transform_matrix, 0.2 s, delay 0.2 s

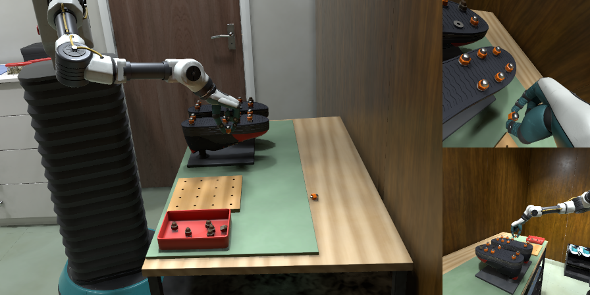R 419 -523 957, 0 -1 -100, 100 2 0, 5, tips 15 32 124, 16 60 125, 6 44 67, -10 40 59, -21 40 54. Base. Camera 72 -1786 1439, 23 90 -38, 96 -28 -9
matrix: -0.023 1.000 -0.002 0.419 1.000 0.023 -0.008 -0.523 -0.008 -0.002 -1.000 0.957; gripper: 0.005; thumb: 0.015 0.032 0.124; index: 0.016 0.060 0.125; middle: 0.006 0.044 0.067; ring: -0.010 0.040 0.059; little: -0.021 0.040 0.054
base: 0.000 0.000 0.000

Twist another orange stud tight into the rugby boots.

matrix: -0.507 0.862 0.001 0.484 0.862 0.507 -0.001 -0.476 -0.002 0.000 -1.000 1.012; gripper: 0.000; thumb: 0.017 0.046 0.120; index: 0.018 0.047 0.121; middle: 0.006 0.044 0.064; ring: -0.010 0.041 0.057; little: -0.021 0.040 0.052
